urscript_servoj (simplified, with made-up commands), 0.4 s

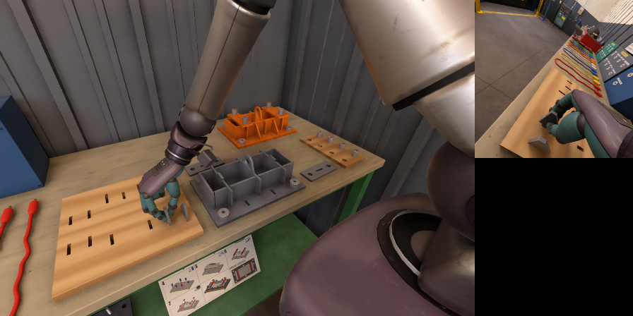R joints -11 49 7 102 -121 -37 55, 449 241 35, -5 0 -100, -1 100 0, 1, tips 15 38 124, 24 54 125, 6 54 125, -10 40 62, -21 39 56. Torso joints 769. Base. Camera 60 273 434, 71 -42 -56, -50 -87 1
servoj([-0.1982, 0.8539, 0.1261, 1.7823, -2.1169, -0.6415, 0.9651])
rq_move(251)
set_thumb([0.015, 0.038, 0.124])
set_index([0.024, 0.054, 0.125])
set_middle([0.006, 0.054, 0.125])
set_ring([-0.010, 0.040, 0.062])
set_little([-0.021, 0.039, 0.056])
set_torso([0.769])
set_base([0.000, 0.000, 0.0000])

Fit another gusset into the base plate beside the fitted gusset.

servoj([-0.2054, 0.7228, 0.0847, 1.7914, -2.2025, -0.7420, 1.0900])
rq_move(254)
set_thumb([0.016, 0.051, 0.120])
set_index([0.022, 0.046, 0.123])
set_middle([0.006, 0.047, 0.122])
set_ring([-0.010, 0.041, 0.057])
set_little([-0.021, 0.039, 0.053])
set_base([0.000, 0.000, 0.0001])
